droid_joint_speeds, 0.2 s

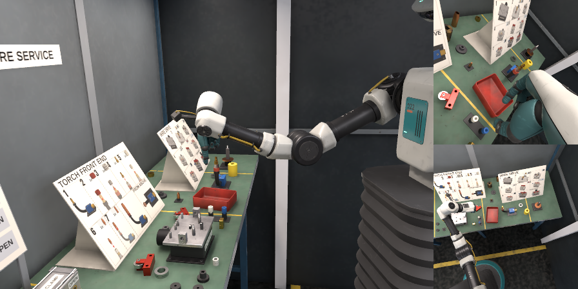R joints 59 -4 56 -42 -109 75, 602 -297 239, 0 0 -100, 3 -100 0, 17, tips 15 25 124, 15 69 126, 6 44 74, -10 40 66, -21 39 59. Torso joints 456. Base. Camera 628 818 600, -6 -96 -27, -100 7 -4

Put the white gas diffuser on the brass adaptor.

[0.00, 0.00, 0.01, 0.00, 0.00, 0.00, 0.83, 0.000, 0.000, 0.000, 0.000, 0.000, 0.000, 0.000, 0.000, 0.000, 0.000, 0.000, 0.000, 0.000, 0.000, 0.000, 0.000, 0.072, 0.306, -0.10]
